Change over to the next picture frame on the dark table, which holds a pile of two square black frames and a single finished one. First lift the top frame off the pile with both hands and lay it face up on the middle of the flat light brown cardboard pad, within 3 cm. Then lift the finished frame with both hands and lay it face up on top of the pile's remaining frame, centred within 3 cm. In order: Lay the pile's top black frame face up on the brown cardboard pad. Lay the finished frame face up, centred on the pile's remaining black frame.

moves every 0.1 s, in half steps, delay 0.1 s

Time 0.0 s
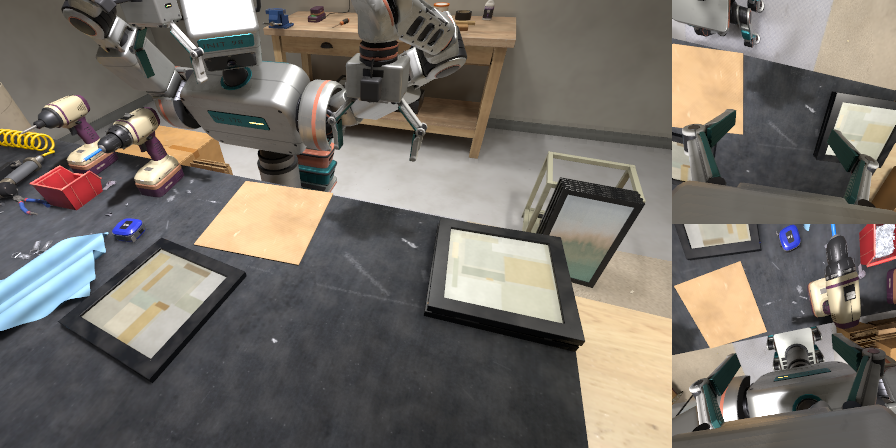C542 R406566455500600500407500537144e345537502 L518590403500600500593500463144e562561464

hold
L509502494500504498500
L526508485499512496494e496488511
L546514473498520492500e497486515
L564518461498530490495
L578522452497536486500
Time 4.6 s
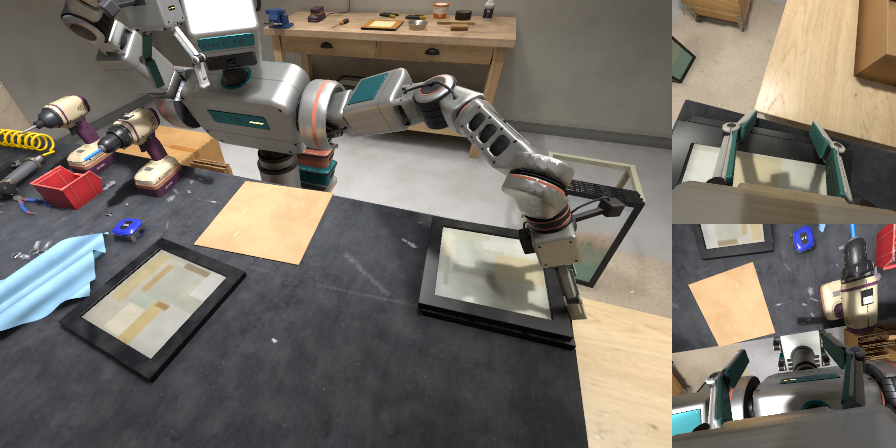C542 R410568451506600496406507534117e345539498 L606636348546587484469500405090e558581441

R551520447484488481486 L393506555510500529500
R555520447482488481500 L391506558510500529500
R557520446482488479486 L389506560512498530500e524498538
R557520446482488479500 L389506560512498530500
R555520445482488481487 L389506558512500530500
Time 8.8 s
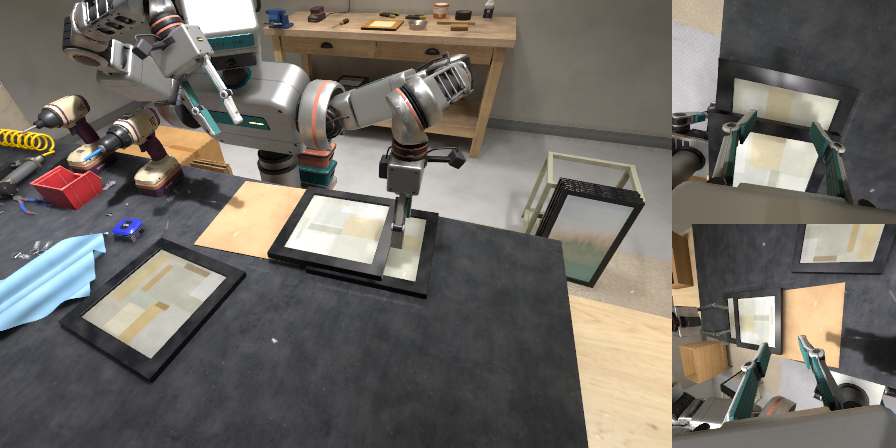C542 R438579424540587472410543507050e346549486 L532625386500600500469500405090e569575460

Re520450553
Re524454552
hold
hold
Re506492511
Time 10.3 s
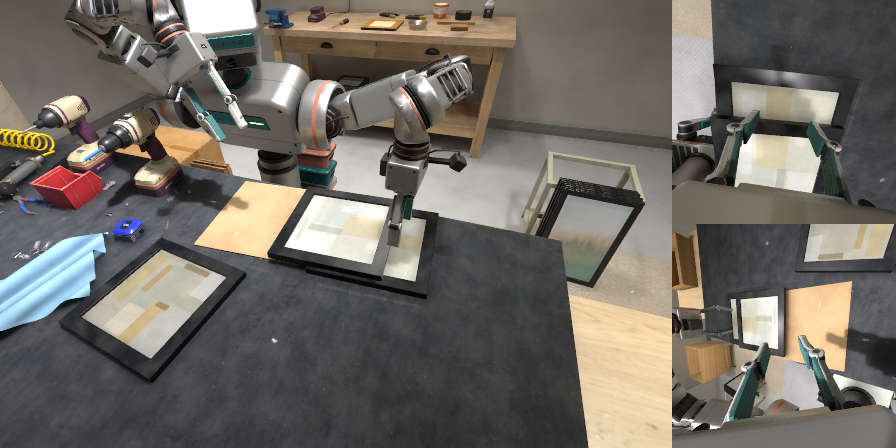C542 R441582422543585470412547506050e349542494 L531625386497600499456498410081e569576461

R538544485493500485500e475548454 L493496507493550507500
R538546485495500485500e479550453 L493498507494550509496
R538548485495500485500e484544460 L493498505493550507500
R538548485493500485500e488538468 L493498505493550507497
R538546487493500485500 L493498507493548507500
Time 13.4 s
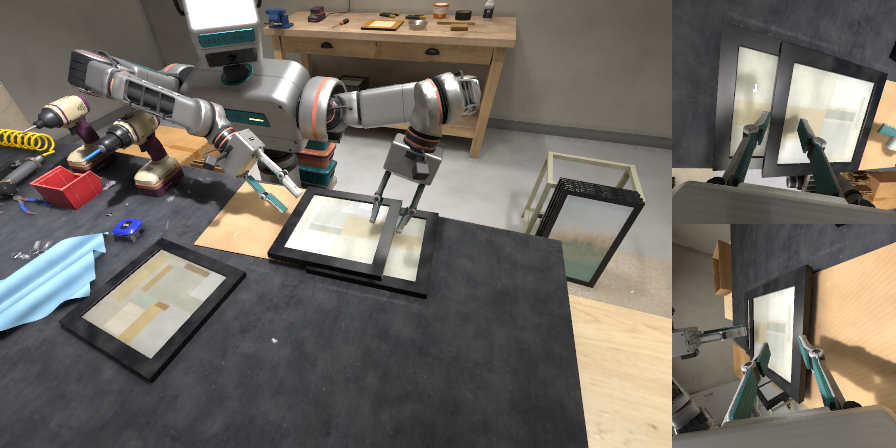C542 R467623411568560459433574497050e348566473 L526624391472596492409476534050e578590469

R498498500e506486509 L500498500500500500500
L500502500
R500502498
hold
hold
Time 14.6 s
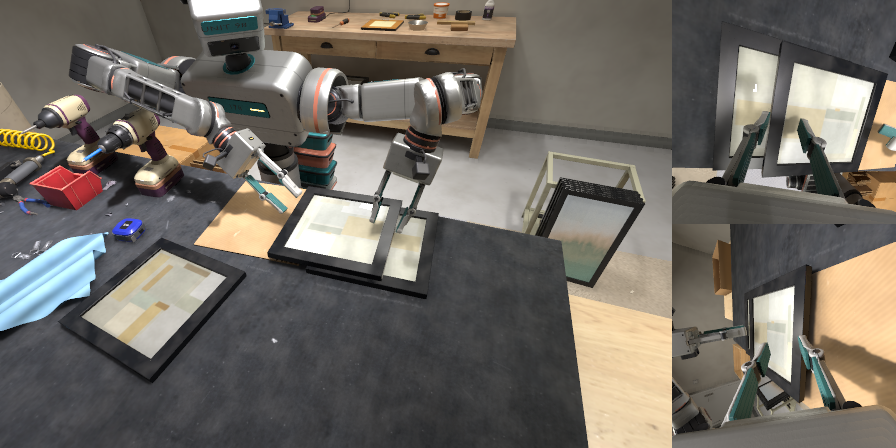C542 R467623411568560459433574497050e349563475 L526624391472596492409476534050e579588469

hold
hold
hold
hold
R492502502505502503500 L502504502494500501500
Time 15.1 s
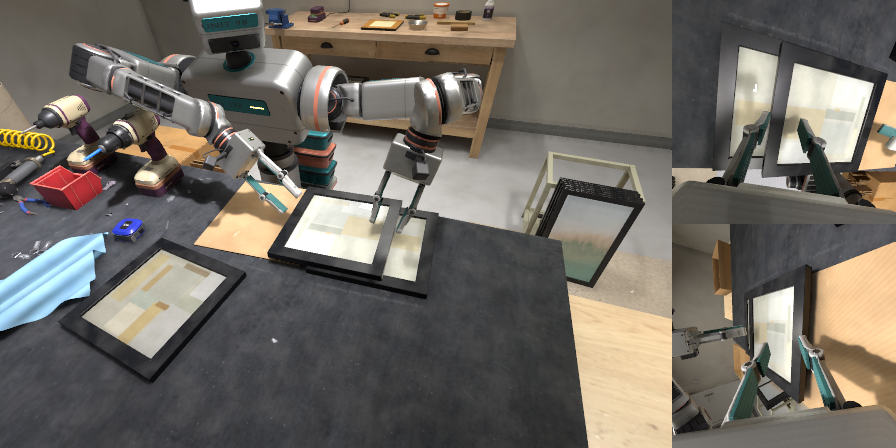C542 R467623411568560459433574497050e349563475 L526624391472596492409476534050e579588468

R482508503509502506500 L500512500491500504500
R476512505514504508500 L500516502487500505500e513502536
R473516507516504509500 L501516504485500505500
R477518507514502508500 L501518504485500505500
R483520505509502506500 L503520504485500505500
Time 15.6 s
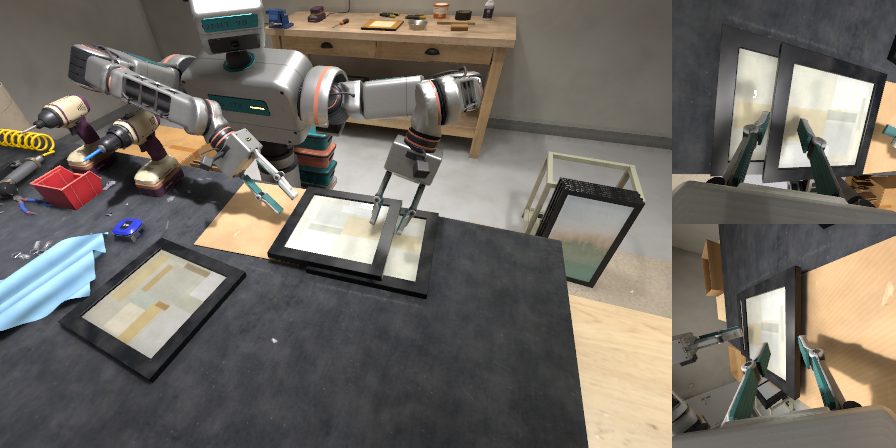C542 R464624412565565461430572503050e348564475 L526626391470594486409477535050e581588473

R489522504507502505500 L503518504487500505500
R493522503 L501516504487500505500
L491512506
L481506508
L468502512498500502500
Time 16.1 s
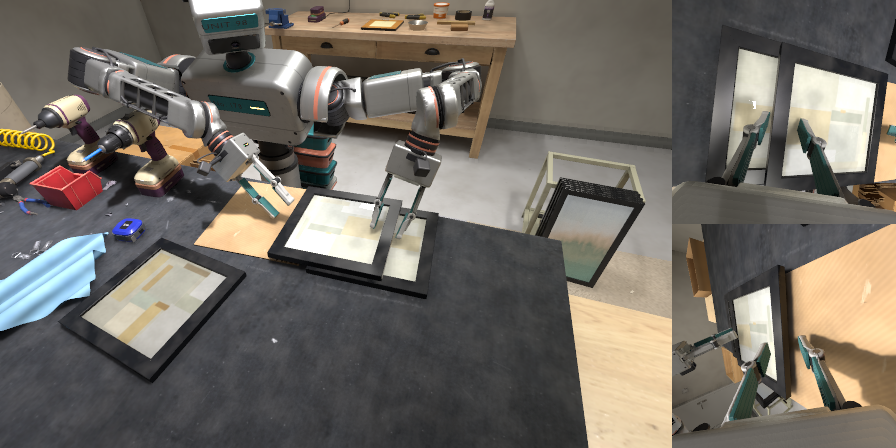C542 R461628413563569464428569508050e347565474 L526630392467592477410478538050e583586482

L460500514
R500500500 L454500515
L452500515
L454500515
L456500515
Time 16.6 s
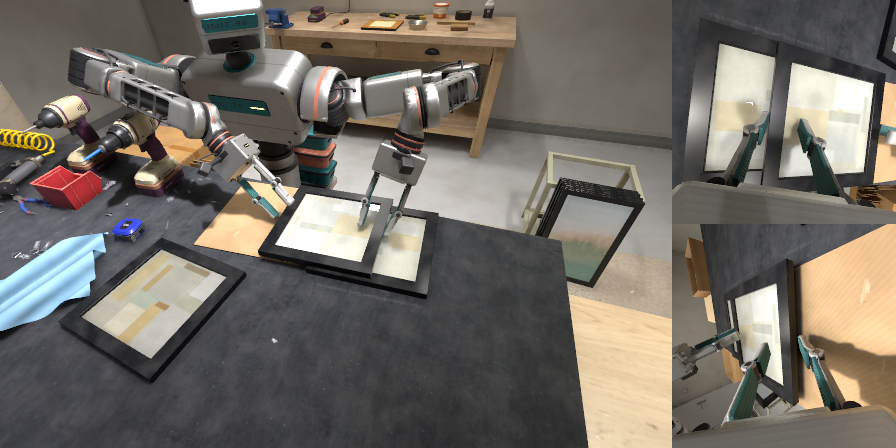C542 R461629413563569464428569508050e347565474 L518630395467591476410477538050e583587481

L458500514
R504496499 L456498515
R510478500 L462482513e498518478
R516456499 L470464512e497522476
R516432499499498494507 L474440511503504506506e494522467
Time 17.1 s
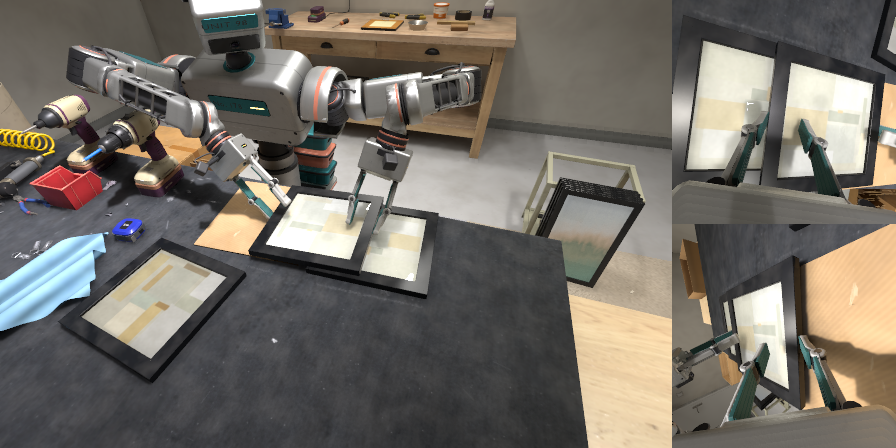C542 R459629413560571464426567509053e346564475 L512629396469592474409480537053e583588478

R511422502499496496500 L468432514504504509500e493526463
R484434511501498504500 L440440526505506513500e489534451
R456450523503500514500 L411456537505506517500
R431470534507502523500 L384474551508508519500
R416484541508502529500 L367486558508508521500
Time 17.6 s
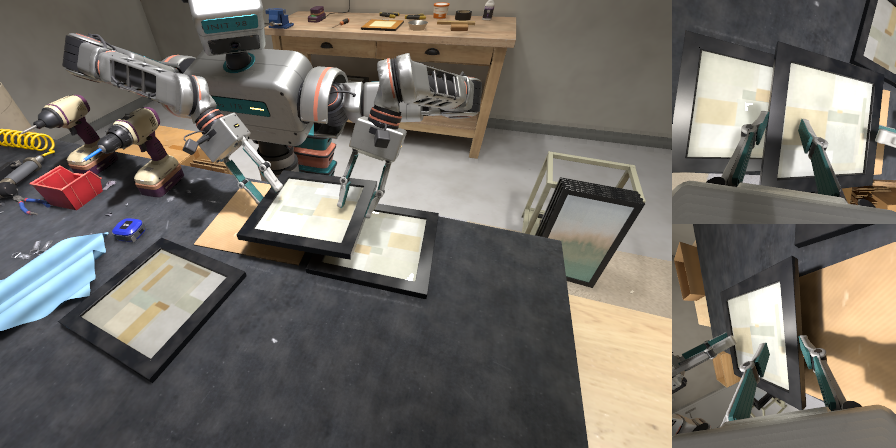C542 R454617415554577465422561512053e345557479 L507618399468591474409479536053e581593471

R406496542510504533500 L359496562508508523500
R408504542510504533500e488452541 L361500559508510523500
R425520535507502527500e492466530 L380516552508508521500
R450538526505502517500e495484515 L406536541508508519500
R480552512 L436552527
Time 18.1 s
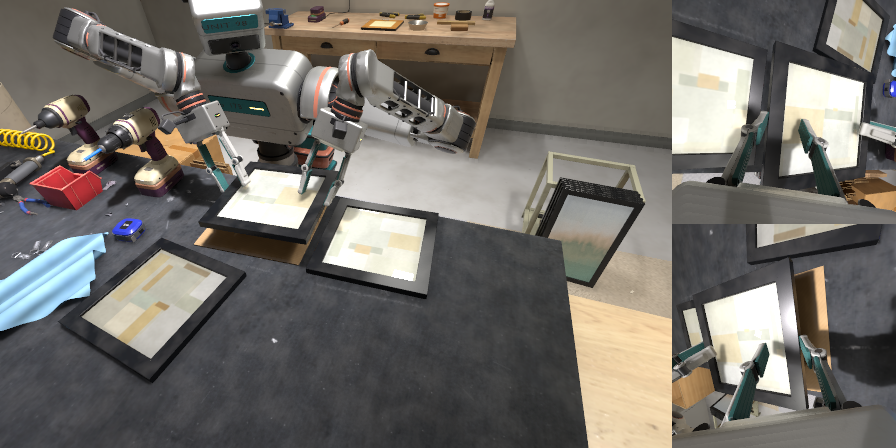C542 R432617424530591471409537520055e342546488 L484617409460589477412470537054e573608452

R501550504500498500500 L458554516
R514532499 L472538512
hold
R522502498
hold
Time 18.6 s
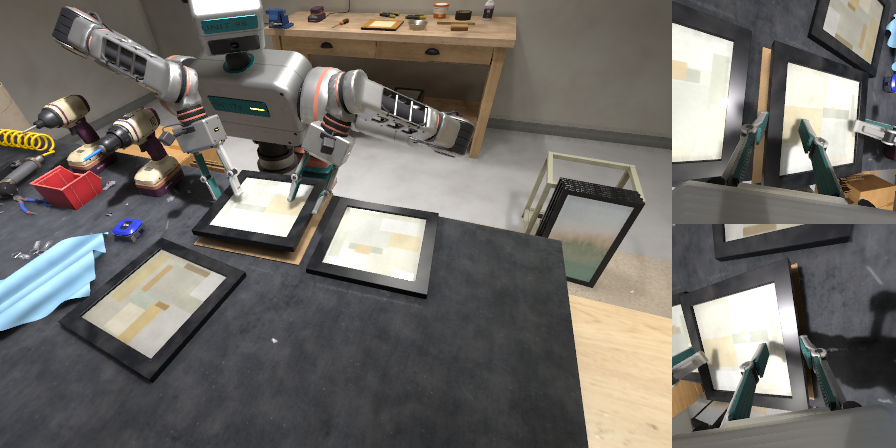C542 R427626426523594473407529522055e342546488 L478625412457588479414467538054e574610454

hold
hold
hold
R521506494 L480514504
R521520494 L480526504
R523528493 L480534504
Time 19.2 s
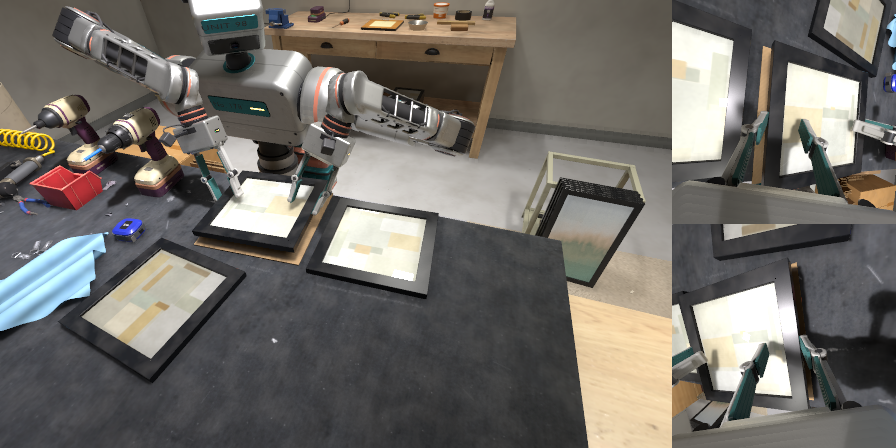C542 R427627426523594473407529522054e342547487 L478626412457588479414466538054e574610455

R522526496494496491514 L482532503502504508515
R518518497 L487524505503504507503e509498517
R512512500494496491503 L491516504e506510511
R500506502 L500510500
R485504505 L515504493
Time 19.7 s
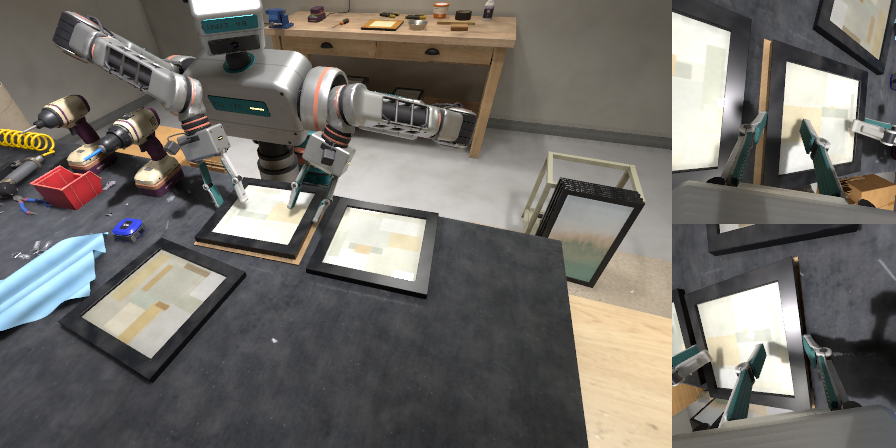C542 R428632426525593472407531521070e342549486 L478631412456587480414465538058e577607459

R489498504 L513502495501502504500
hold
hold
hold
hold
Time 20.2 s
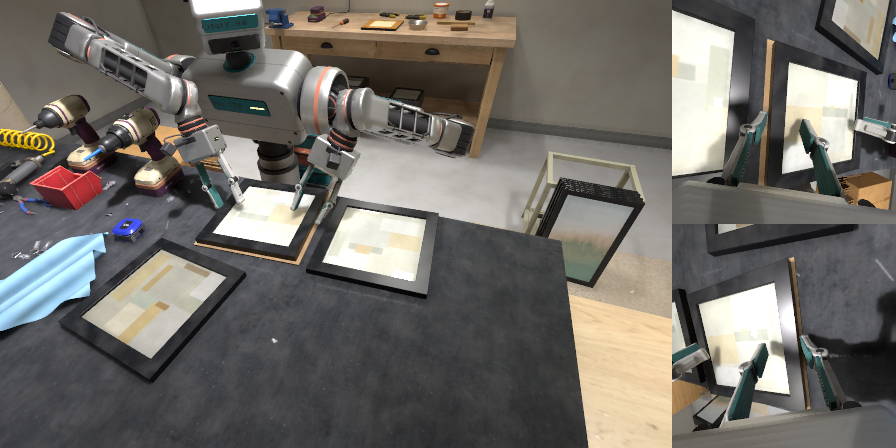C542 R426632426527592471408533520058e339549487 L480632411453586481416463539057e576614459

hold
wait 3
R500496500 L500494502
R500484502e496496503 L500482502498500500500e506472509
R500468502498500500500e497488507 L500468502e512442518
R500450502e498476513 L500452502496500501500e518400531
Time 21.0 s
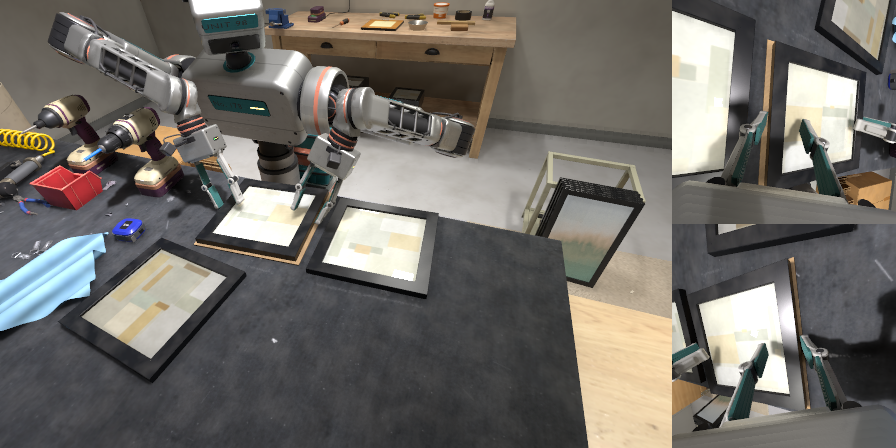C542 R426632426527592471408533520058e338549487 L480631411453586481416463539057e576613460

R501440504498500500500e501468516 L501440504e524344550
R500432502e503462518 L502432502e520302563
R500432500e503460518 L502430500e511304557
R500436500e505458517 L500436500e500332545
R500444500e507460515 L498442498e495366529
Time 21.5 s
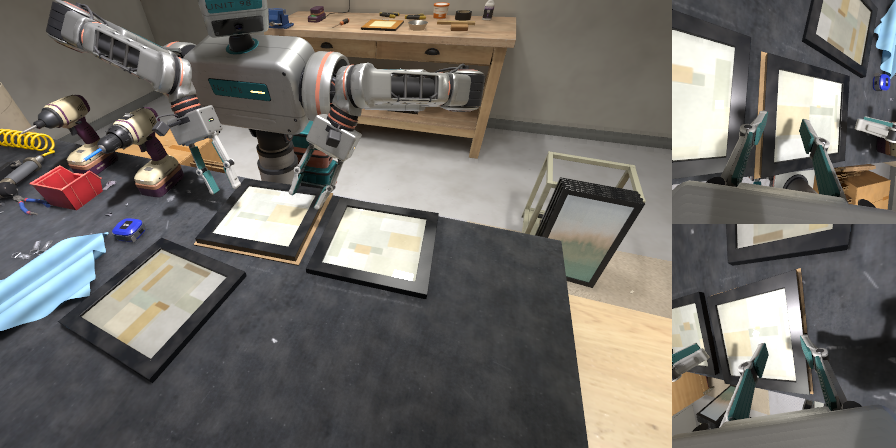C542 R426619427527592470408533519058e338542490 L480619412454586479416464540057e580582469

R500450498e507460513 L498450498e494390522
R500450498e506460511 L498448498e493402516
R500448500e506458511 L498446498e492406514
R500450500e506458509 L500450498e494412511
R500450500e503458507 L500450498e494414509
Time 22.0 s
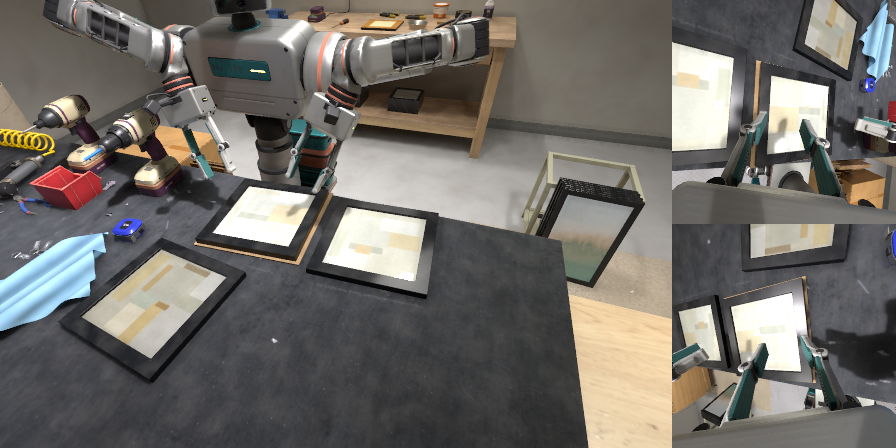C542 R426608427527592470408533519058e340534493 L480608411453586480416464540057e579557474

R500448498e503458506 L500448498502500500500e491414508
R500450498502500500500e503458504 L500450498e491418506
R500452498e502458502 L498452500e493424505
R500454498e500458500 L500452498e495426505
R500448498e498456500 L500448498e493424505
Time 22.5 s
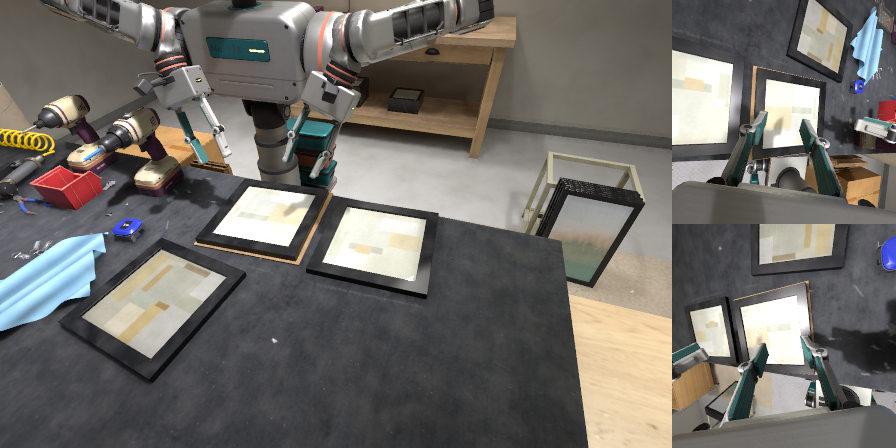C542 R426598426527592471408533519058e340525494 L480597411454586480416464539057e577540476

R500448500e498458498 L500448500502500500500e493426503
R500450500e496458499 L500450500e493428503
R500456500e495462495 L500456500e494432501
R500466498e495466493 L500466500e496440501
R500480500502500500500e495482493 L500478500e496456501
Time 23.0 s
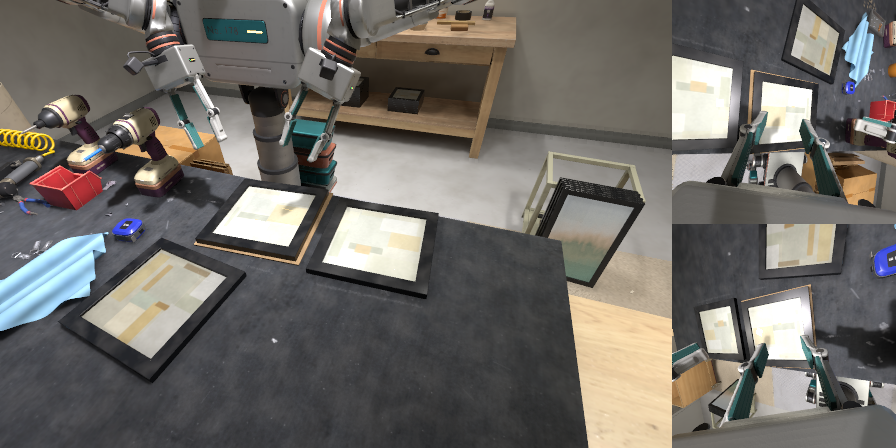C542 R426588426527592471408533519058e340517494 L480587411454587481416463539057e576525476

Le498476502
hold
hold
R500496500 L500498500
hold
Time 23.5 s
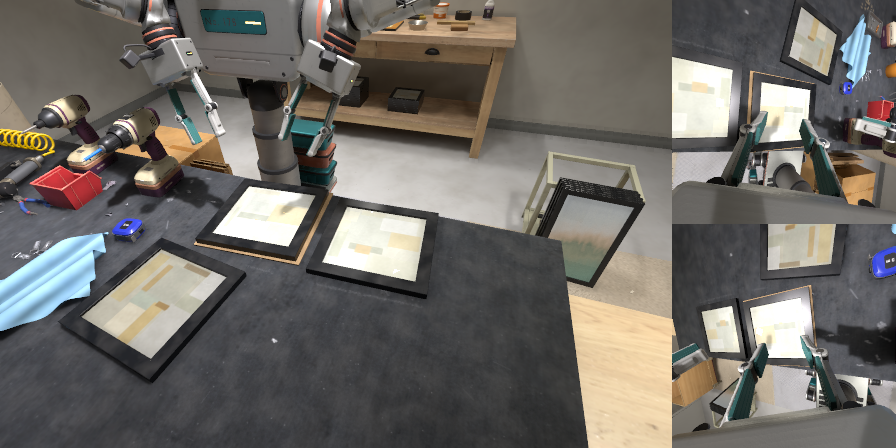C542 R426585426527592472408533520058e340515493 L480585411454587481416463539057e575519476

hold
R492506491498502500500 L506508497497504505503
R484512481498502500503 L509518494492506510497
R474520468496504503503 L515532493487510517500
R468524461496504503503 L515540491483514519500e548598525
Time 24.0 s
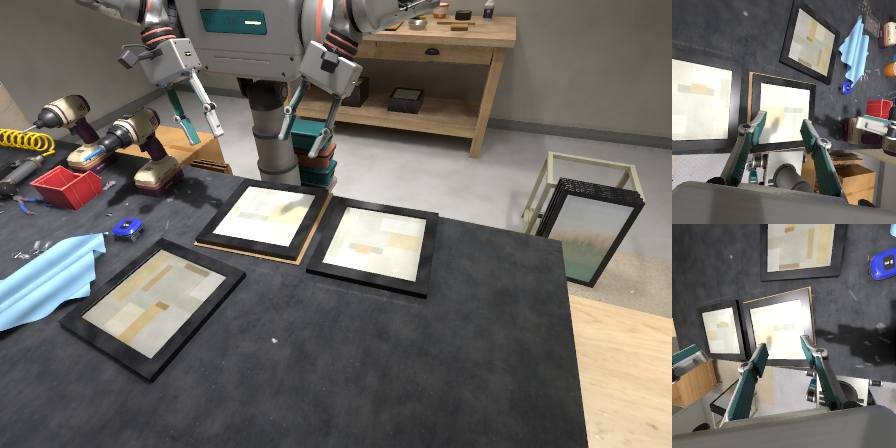C542 R425586425527592471408533520058e339515493 L480586411452585480417462541060e577523477

R460532451496506503496 L512548488480516522495e540588529
R449538438495506505500 L506556478474518523500e528562527
R437546427493508505500 L493564463474518523500
R431552418493510505500 L475568442477516517500
R434552419493510505500 L459562426483510509500
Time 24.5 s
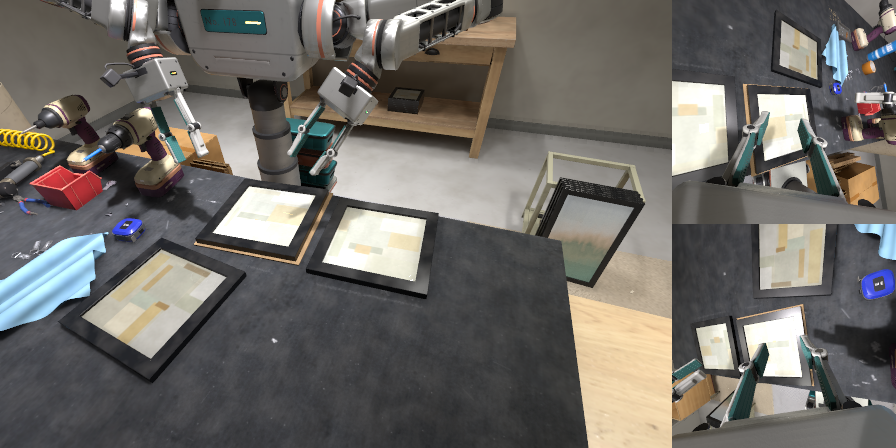C542 R416592415523592468408531523056e338520491 L482595407437573475429457556051e584539482

R442546432493508505500 L449548424492504500500e458696420
R455536446493506505503 L445534427499500494503
R458530453494504503497 L439526424502496489503
R455530448494506503500 L427526416504496487503
R450536440494506503500 L417528408503496485500
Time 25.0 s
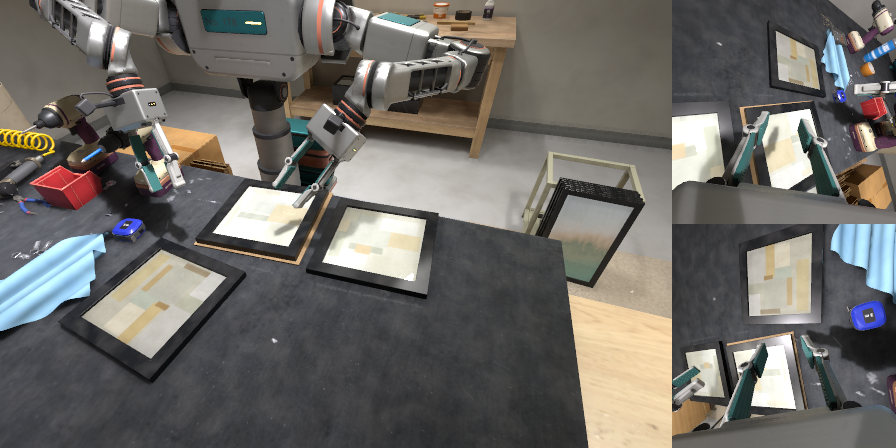C542 R405601401519591463408530526059e338527488 L473605393434570474432459562053e576573467

R447540437493506505500 L412530403503496485496
R447540439493508505500 L410528401505496483500
R447540439493508503500 L412528401505496483500
R447540439493508503500 L411528399503496483500
R447540437493506503500 L413530399503496483500
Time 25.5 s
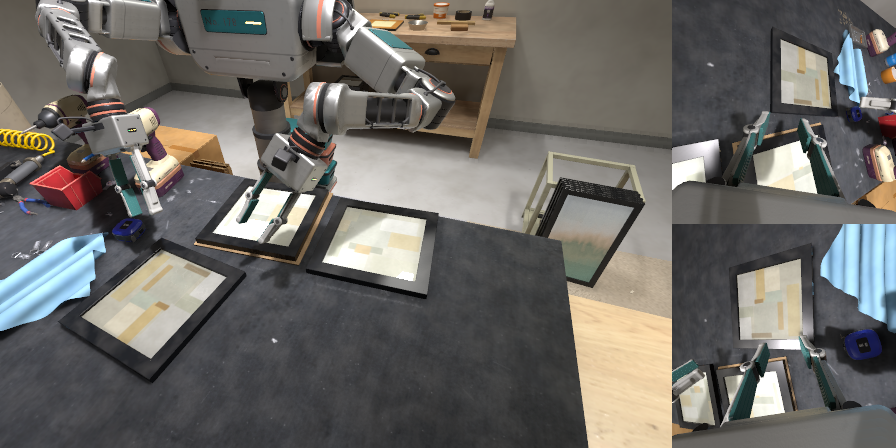C542 R395609389514590459409528529053e340535485 L456611373442578476428464559050e551585446

R447540437493506505503 L414530401503494485500
R447538439493506505503 L416530400503494485500
R450544442493506503503 L421536407503494485500
R455552448493506503497 L431544418501496485500
R466556460 L447552435500496490500
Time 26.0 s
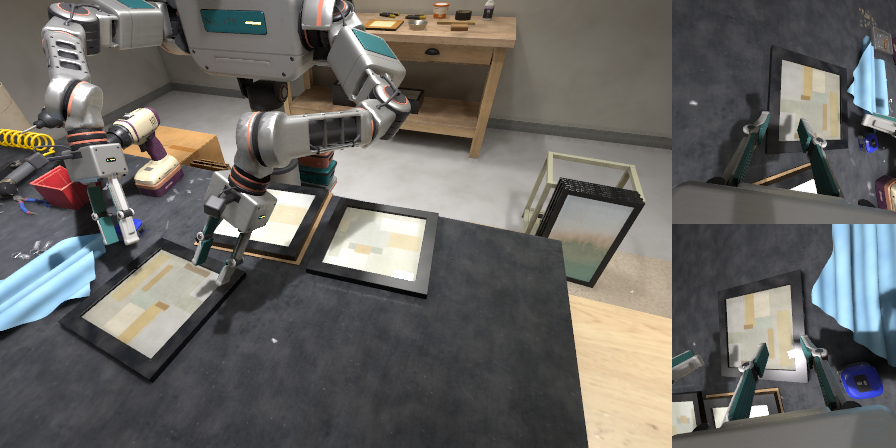C542 R384617376510588454409527532056e344544482 L438618353451584478423470556050e522581431

R479556474496504503500 L467554457
R489546486 L485548476499496496500
R497530494 L496532489
hold
R500506500
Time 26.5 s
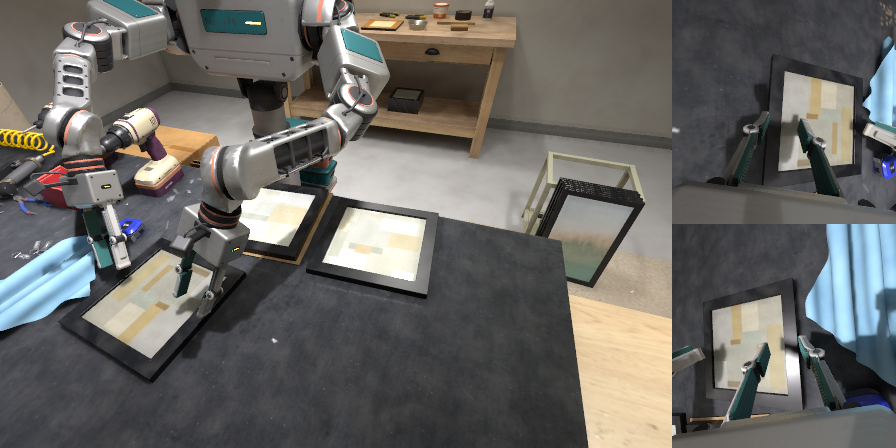C542 R379627371508587452410527533051e348553480 L430627344455587478421473555050e507579428

hold
hold
hold
hold
R500516500 L502516500
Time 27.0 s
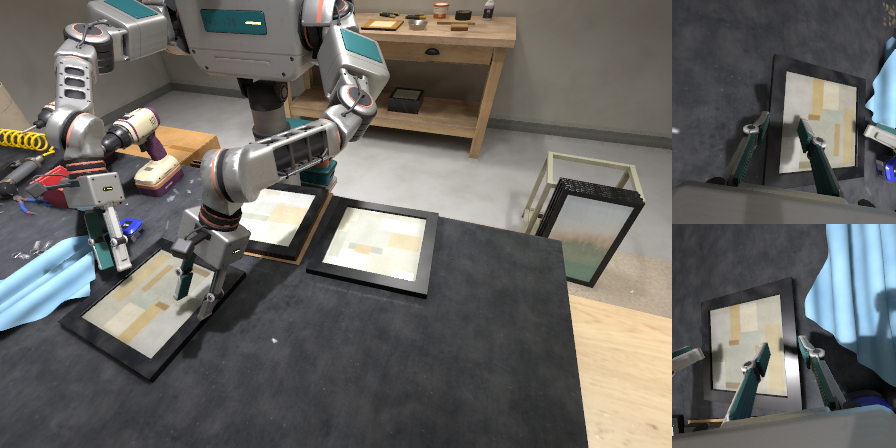C542 R379628371508587452410527533051e348554480 L430628344456587477421474555050e507580428

R502530500 L500532500500500498500
R507536497 L495538505
R515530491 L485532507498498498500
R524520487 L478520512
R528506486 L474506515
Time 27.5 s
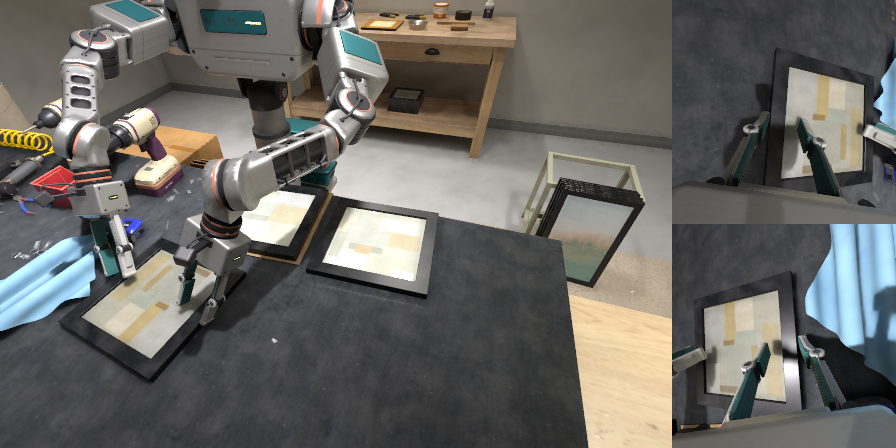C542 R381633370508587452410527533051e350557480 L429633345457587477420475554050e506582429

R522482490 L478482512
R523458492 L480460512502502502500
R526432497497498496500 L482434514
R535420503495496493500 L494420522e513474493
R558426517494492489500 L519428535503502504500
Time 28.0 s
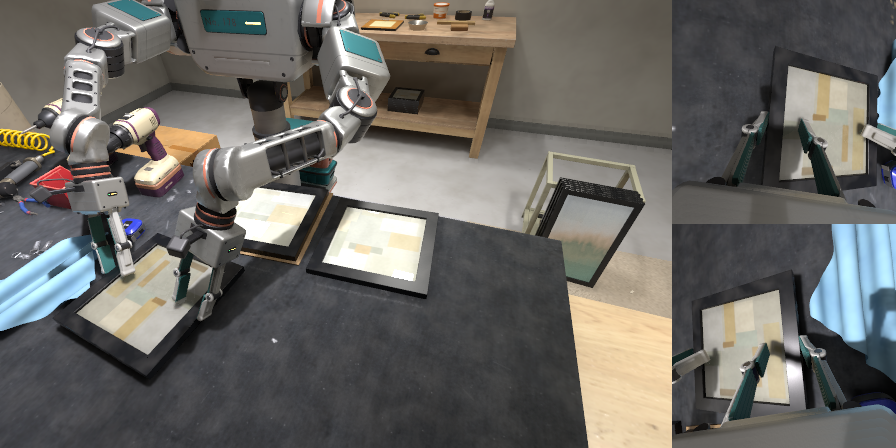C542 R382627369506588453410525535053e354556479 L429628345459588475418477553052e507581429

R585444530491488483500 L548444548503500504500
R614464543490484480500 L577468563503498504500
R630476552489482476500 L598482573503498506500
R640484559489480476500 L607490577503498506500
R642490558489480476500 L607496579503498506500
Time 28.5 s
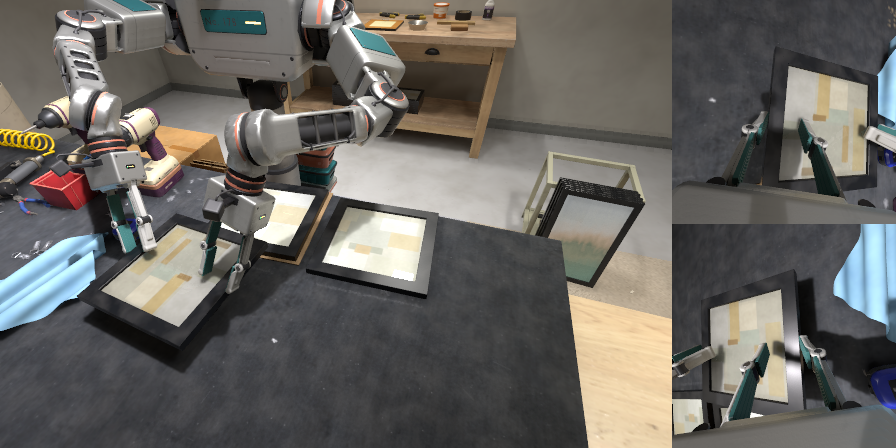C542 R397619376516585449410534527053e347547481 L445620353461588473416478550053e524580431

R642492560489480476500 L609498579503498504500
R642490560490482478500 L609498581503498504500
R644490560492482477500 L609498581505498503500
R644490560492482477500 L611498578505498503500
R644490560492482477500 L611498578505498505500
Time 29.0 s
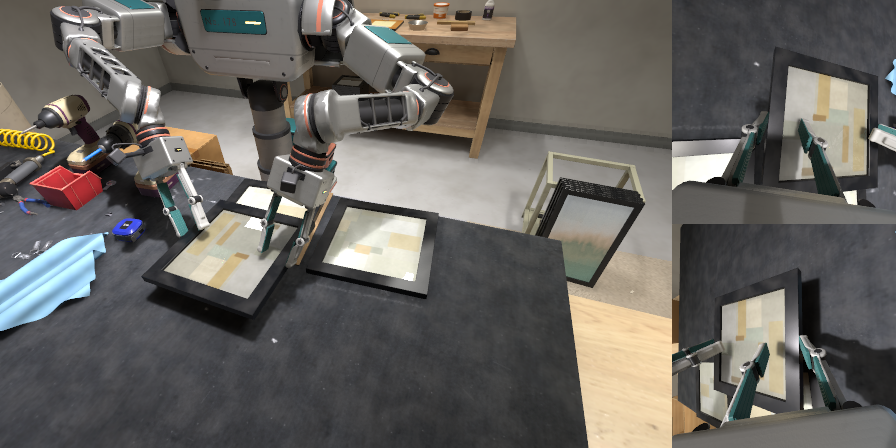C542 R421619388531579448412545516053e345545482 L471619367463588470414479547053e551580444

R644490560492482477500 L609498579503498506507
R644490560492482477500 L609498579503498504500
R644490560492482477500 L609498579503496504500
R642490560492482477500 L609498579
R642492560492482477500 L608498577505498503500
